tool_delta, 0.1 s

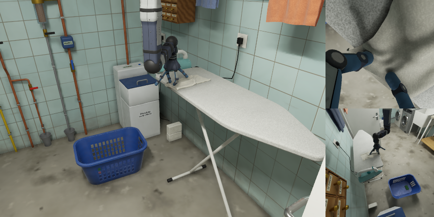R 47 566 1412, 1 100 1, 51 1 -86, 30, tips 0 -23 146, 114 0 129, 0 23 146, -115 0 129. Base. Camera 1466, -1 47 88, 100 2 0

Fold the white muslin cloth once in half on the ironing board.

R499493505500499500500t500500500i500500500m501501500r500500500 B500500500
